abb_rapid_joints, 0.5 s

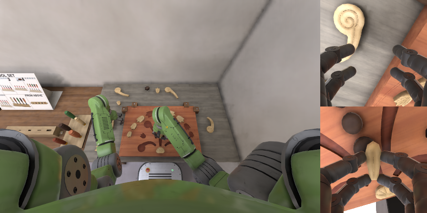R joints -36 -28 50 78 135 131 -80, 324 -7 76, -9 0 -100, -37 -93 3, 15, tips 18 -16 146, 18 16 145, -18 12 144, -18 -11 145. L joints 19 -16 37 81 135 128 -133, 412 309 65, -1 -1 -100, 37 -93 1, 50, tips 19 33 146, 18 -34 146, -18 -34 146, -18 33 146. Torso joints 833. Base. Head 0 60. Camera 98 1 842, 49 0 -87, 0 -100 0
T_ROB_R: MoveAbsJ [-35.5,-27.6,49.8,78.0,135.2,131.3,-80.1], vmax, fine, tool0;
T_ROB_R: g_MoveTo 15.2;
T_ROB_R: Set_thumb [18.3,-15.5,145.5];
T_ROB_R: Set_index [18.4,15.7,145.4];
T_ROB_R: Set_middle [-18.4,11.5,144.5];
T_ROB_R: Set_ring [-18.4,-11.2,144.5];
T_ROB_L: MoveAbsJ [18.9,-16.4,37.1,80.5,134.9,127.7,-132.6], vmax, fine, tool0;
T_ROB_L: g_MoveTo 50.2;
T_ROB_L: Set_thumb [18.8,32.7,146.1];
T_ROB_L: Set_index [18.4,-33.5,146.1];
T_ROB_L: Set_middle [-18.4,-33.9,146.4];
T_ROB_L: Set_ring [-18.4,33.5,146.3];
Set_torso [832.8];
Set_base [0.0,0.0,0.0];
Set_head [0.0,60.3];

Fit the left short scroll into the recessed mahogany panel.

T_ROB_R: MoveAbsJ [-39.5,-33.1,52.3,79.4,137.4,131.2,-96.8], vmax, fine, tool0;
T_ROB_R: g_MoveTo 0.8;
T_ROB_R: Set_thumb [18.2,-0.3,138.9];
T_ROB_R: Set_index [18.4,-6.0,135.9];
T_ROB_R: Set_middle [-18.4,-6.3,136.5];
T_ROB_R: Set_ring [-18.4,7.5,135.7];
T_ROB_L: MoveAbsJ [24.8,-4.5,29.9,71.5,139.7,119.7,-121.1], vmax, fine, tool0;
T_ROB_L: g_MoveTo 50.4;
T_ROB_L: Set_thumb [18.8,32.5,146.0];
T_ROB_L: Set_index [18.4,-34.0,146.0];
T_ROB_L: Set_middle [-18.4,-34.5,146.4];
T_ROB_L: Set_ring [-18.4,33.3,146.3];
Set_base [-0.2,0.0,0.0];
